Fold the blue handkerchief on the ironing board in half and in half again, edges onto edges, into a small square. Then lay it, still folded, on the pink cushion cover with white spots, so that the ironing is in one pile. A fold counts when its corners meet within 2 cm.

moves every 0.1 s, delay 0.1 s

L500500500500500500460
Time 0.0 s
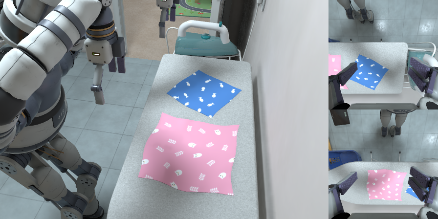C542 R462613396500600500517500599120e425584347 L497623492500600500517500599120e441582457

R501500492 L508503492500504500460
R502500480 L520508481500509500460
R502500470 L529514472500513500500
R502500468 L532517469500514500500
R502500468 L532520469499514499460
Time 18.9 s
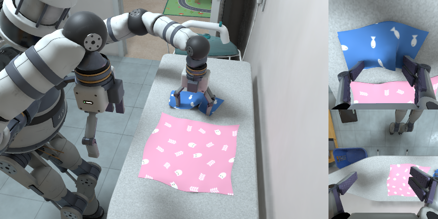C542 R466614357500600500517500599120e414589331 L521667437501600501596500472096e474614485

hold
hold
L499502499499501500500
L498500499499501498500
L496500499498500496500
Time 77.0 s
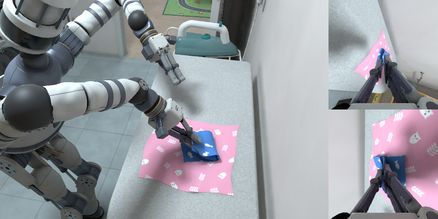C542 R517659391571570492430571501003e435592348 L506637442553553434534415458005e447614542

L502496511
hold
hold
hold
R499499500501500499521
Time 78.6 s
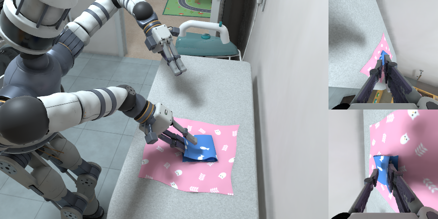C542 R514659390575566494434575503024e434593345 L507636447551554433533416458005e445615544

R491500499500498506500e497503492
R486499499501498509500e495504489
R483499499502499511500e494501491
R480498499502499513500e492500491
R479495498502499513500e492502489
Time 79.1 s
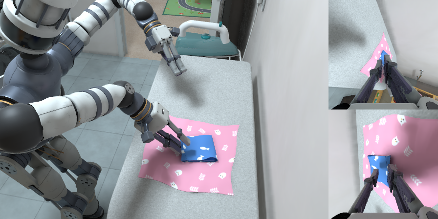C542 R507659390564577496423564502024e431594340 L507636447551554433533416458005e445615544

R479490499502499512500e493505488
R481483499502499510500e494505489
R485478499501500507500e495503492
R490477499500500504500e496499497
R496484500e498498500
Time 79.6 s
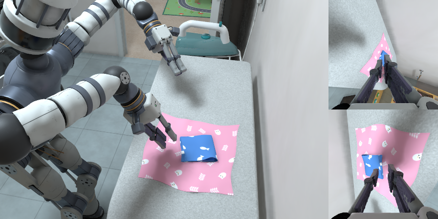C542 R498650389552585499415552502024e428596335 L507636447551554433533416458005e445615544

R499493500500500501500
hold
hold
hold
R516501499501498500500
R533503497503496499500
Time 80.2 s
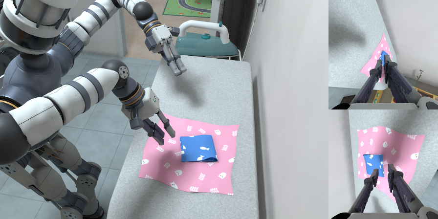C542 R498649389551586499414551502024e429596336 L507636447551554433533416458005e445615544

R543507496504495499500
R543511496505495499500
R537516497504495499500e518521502
R530521497504495498500
R518522499
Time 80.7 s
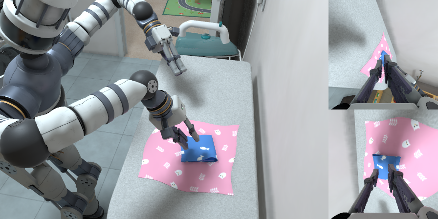C542 R517654388551586509414551498024e438605338 L507636447551554433533416458005e445615544

R509519500
R503512500501500499500
hold
hold
hold
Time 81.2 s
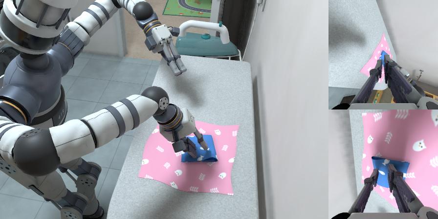C542 R521661388552585512415552498024e439607338 L507636447551554433533416458005e445615544

hold
hold
R500501500
hold
R500502500
hold
R500502500
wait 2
R498501500
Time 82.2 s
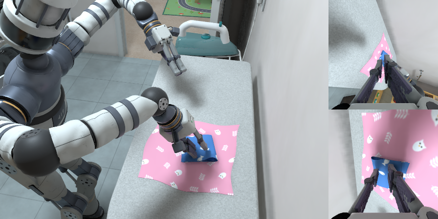C542 R521661388552585512415552498024e439607338 L507636447551554433533416458005e445615544

R496501500
R495501500
R494500500
hold
hold
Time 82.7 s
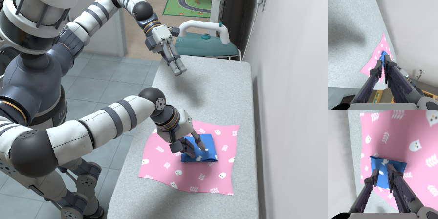C542 R519661388552585512415552498023e438607336 L507636447551554433533416458005e445615544

hold
R500496500
R499490500
R498481500
R497476500
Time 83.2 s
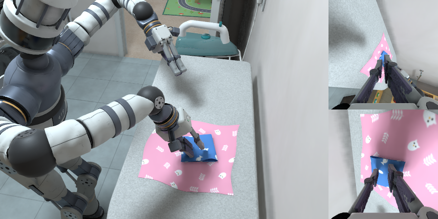C542 R518659388552585512415552498024e437605337 L507636447551554433533416458005e445615544

R497483500
R499493500
hold
hold
hold
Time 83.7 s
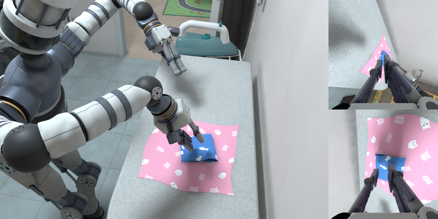C542 R518653388552585512415552498024e436603337 L507636447551554433533416458005e445615544

R491485496500500500540 L498498504500500500540
R481471493500500500540 L496496508500500500540
R472462489500500500540e477489486 L493494513500500499540
R468464487500500500540 L492493516500500500540e491512510
R465467484500499501540 L492493517501500500540
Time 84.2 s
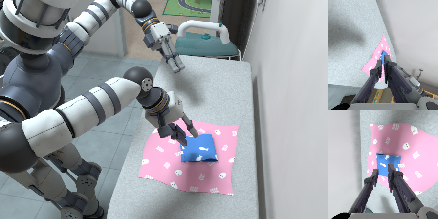C542 R509642384552584512415553498025e428599331 L505634450552553433532415458016e442618547

R463471483499499501540e475501481 L492493516501500500540
R462476482500500501529e479511478 L493493514500500500534
R466482481e480512480 L495495511
R479490487e487506489 L497498506
Re496502497 L499500502
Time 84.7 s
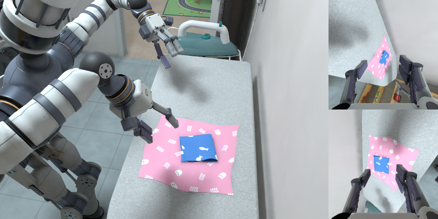C542 R492629375552584513415553498078e417602322 L501631457552553433533415458081e437622551

R499499500499500501500
hold
hold
hold
hold
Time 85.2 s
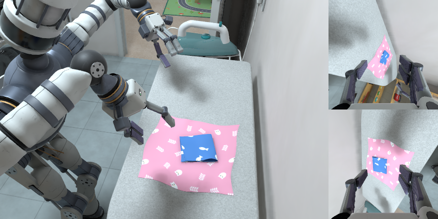C542 R491628375552585512415552497080e417602322 L501631458551553433533416458081e437621551

hold
hold
hold
hold
hold
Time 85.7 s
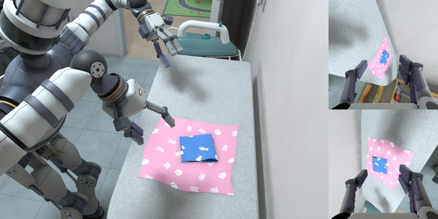C542 R491629375552585512415552497080e417602322 L501631458551554433533416458081e437621551

hold
hold
hold
hold
hold
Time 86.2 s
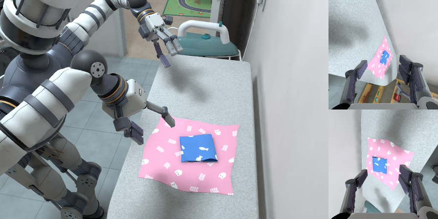C542 R491629375552585512415552497080e417602322 L501631458551554433533416458081e437621551

done
